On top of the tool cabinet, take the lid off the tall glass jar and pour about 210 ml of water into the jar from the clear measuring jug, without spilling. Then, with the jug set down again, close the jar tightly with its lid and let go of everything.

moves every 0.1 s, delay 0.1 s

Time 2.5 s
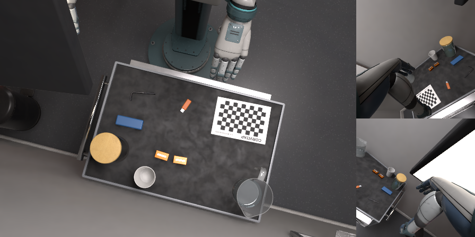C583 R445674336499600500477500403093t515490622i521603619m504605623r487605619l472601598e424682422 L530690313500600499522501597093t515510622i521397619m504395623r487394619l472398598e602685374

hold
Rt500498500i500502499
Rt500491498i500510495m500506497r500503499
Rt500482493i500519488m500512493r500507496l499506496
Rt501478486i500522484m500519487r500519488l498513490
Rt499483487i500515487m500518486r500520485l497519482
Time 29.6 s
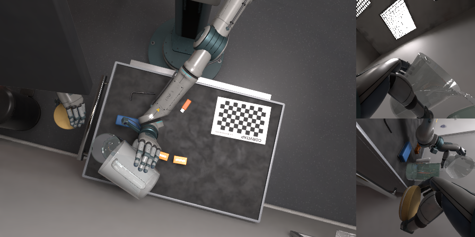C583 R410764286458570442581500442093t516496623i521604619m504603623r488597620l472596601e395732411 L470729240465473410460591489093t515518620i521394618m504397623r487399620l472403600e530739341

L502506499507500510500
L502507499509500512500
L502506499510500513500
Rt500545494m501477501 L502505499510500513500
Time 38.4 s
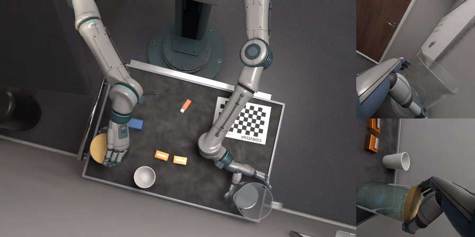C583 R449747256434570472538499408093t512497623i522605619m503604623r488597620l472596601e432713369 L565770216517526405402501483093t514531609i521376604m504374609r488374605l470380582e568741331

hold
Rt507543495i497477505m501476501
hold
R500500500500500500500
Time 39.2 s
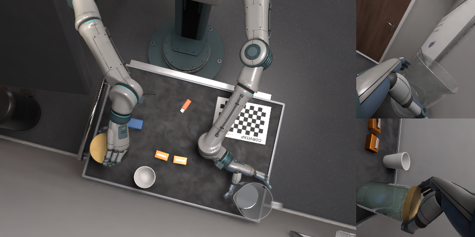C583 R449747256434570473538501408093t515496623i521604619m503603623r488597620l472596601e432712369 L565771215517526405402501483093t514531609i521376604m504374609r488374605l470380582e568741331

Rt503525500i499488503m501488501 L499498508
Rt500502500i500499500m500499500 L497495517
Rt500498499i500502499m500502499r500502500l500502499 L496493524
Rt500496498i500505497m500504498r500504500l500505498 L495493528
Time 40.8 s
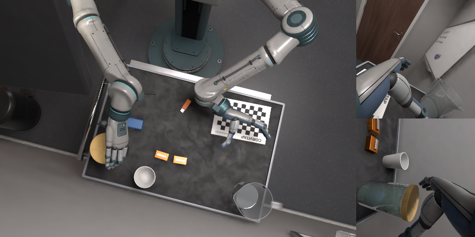C583 R449742260435571474538500407093t515475615i521618610m504620613r487620610l471615588e430709372 L561754259517526405401500483093t514531609i521376604m504374609r488374605l470380582e592710343

R503484530e484488519 L500500500
R504489538501500500500e480490523
R505492543e478491526
R505493545
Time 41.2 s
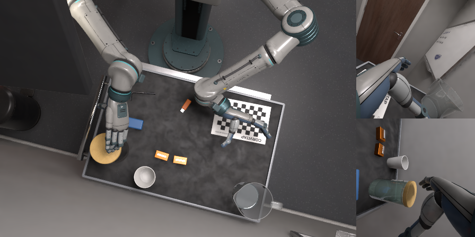C583 R450737275435571473538500407093t515475615i521618610m504620613r487620610l471615588e421705382 L561754259517526405402500483093t514531609i521376604m504374609r488374605l470380582e592710343

R505495542
R504497536
R503498526
R502499516e494500509
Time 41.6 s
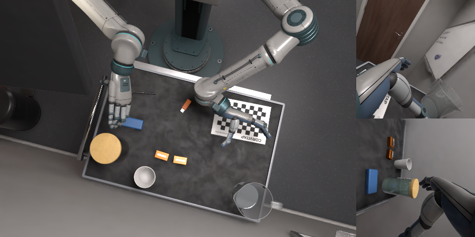C583 R452735291435571473538500407093t515475615i521618610m504620613r487620610l471615588e415701392 L561753259517526405402500483093t514531609i521376604m504374609r488374605l470380582e592710343

R501500508
R500500502
hold
hold
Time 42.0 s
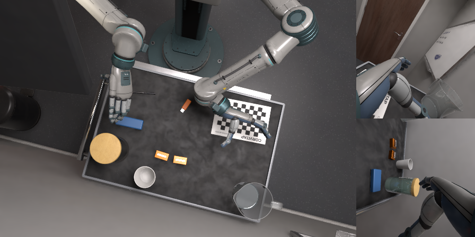C583 R452735293435571474538501407093t515475615i521618610m504620613r487620610l471615588e415702393 L561754259517526405402500483093t514531609i521376604m504374609r488374605l470380582e592710343

hold
hold
L499501500
hold
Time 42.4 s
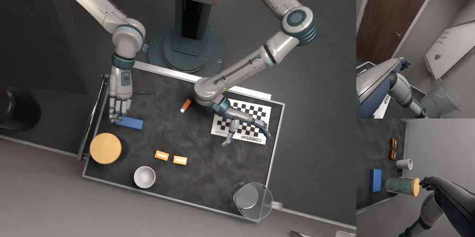C583 R452735293435571474537501407093t515475615i521618610m504620613r487620610l471615588e415702393 L561754259517526405402500483093t514531609i521376604m504374609r488374605l470380582e592710343

hold
hold
hold
hold
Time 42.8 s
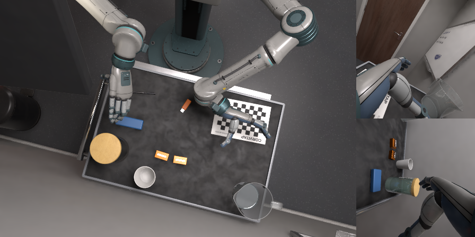C583 R452735293435571474537501407093t515475615i521618610m504620613r487620610l471615588e415702393 L561754259517526405402500483093t514531609i521376604m504374609r488374605l470380582e591710343

hold
hold
hold
hold
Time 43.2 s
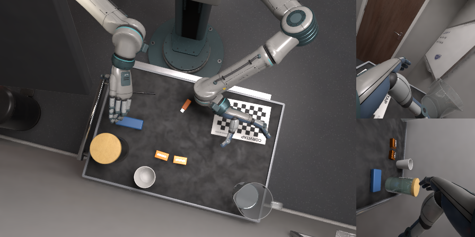C583 R452735293435571474537501407093t515475615i521618610m504620613r487620610l471615588e415702393 L561754259517526405402500483093t514531609i521376604m504374609r488374605l470380582e591710343

hold
hold
hold
hold
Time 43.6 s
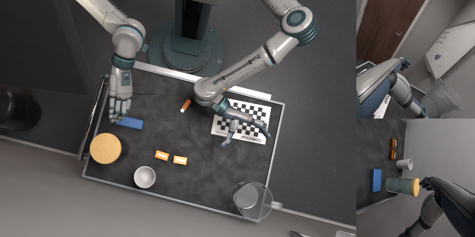C583 R452735293435571474537501407093t515475615i521618610m504620613r487620610l471615588e415702393 L561754259517526405402500483093t514531609i521376604m504374609r488374605l470380582e591710343

hold
hold
hold
hold
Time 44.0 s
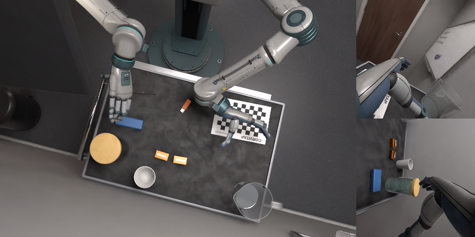C583 R452735293435571474537501407093t515475615i521618610m504620613r487620610l471615588e415702393 L561754259517526405402500483093t514531609i521376604m504374609r488374605l470380582e591710343

done
